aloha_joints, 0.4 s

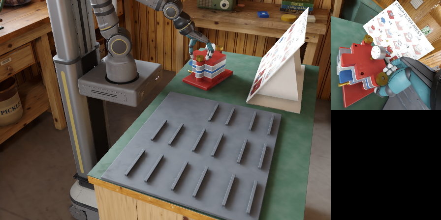R joints -29 -24 -24 135 -5 30 -8, 395 42 125, 0 0 -100, 96 27 0, 45, tips 12 10 104, 18 67 105, 4 68 105. Torso joints 489. Base. Camera 728 -1112 657, -32 77 -55, 92 38 -1
[-0.507, -0.411, -0.419, 2.355, -0.082, 0.525, -0.147, 0.55, 0.012, 0.010, 0.104, 0.018, 0.067, 0.105, 0.004, 0.068, 0.105, 0.489, 0.000, 0.000, 0.000]

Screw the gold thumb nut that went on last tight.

[-0.377, -0.407, -0.257, 2.372, -0.169, 0.517, 0.088, 0.25, 0.012, 0.024, 0.104, 0.018, 0.054, 0.105, 0.004, 0.055, 0.105, 0.489, 0.000, 0.000, 0.000]
